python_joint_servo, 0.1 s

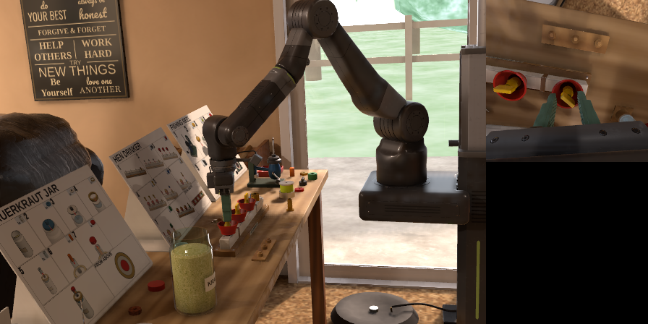R joints -50 51 76 0 53 -148, 469 389 898, 0 0 -100, -32 95 0, 33. Torso joints 492. Base. Camera -114 1857 1409, 33 -92 -23, -94 -32 -7
arm.servo_j([-0.876, 0.894, 1.329, 0.000, 0.921, -2.587])
arm.gripper.move(0.033)
torso.move(0.492)
base.move(0.000, 0.000, 0.000)

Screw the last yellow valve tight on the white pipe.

arm.servo_j([-0.876, 0.894, 1.327, -0.001, 0.923, -2.857])
